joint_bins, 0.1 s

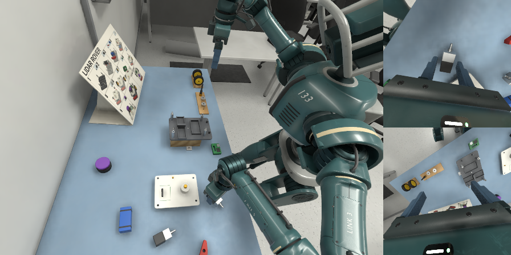R joints 122 31 -88 95 -60 105 -111, 402 -110 333, 0 0 -100, 0 100 0, 110. L joints 82 76 -96 134 79 -81 19, 313 283 33, 0 0 -100, 64 77 0, 46. Torso joints 380. Base. Camera 436 550 675, 0 -66 -75, -98 -14 12

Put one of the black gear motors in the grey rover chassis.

128 128 128 128 128 128 128 255 127 129 127 128 127 129 128 106 128 128 128 128
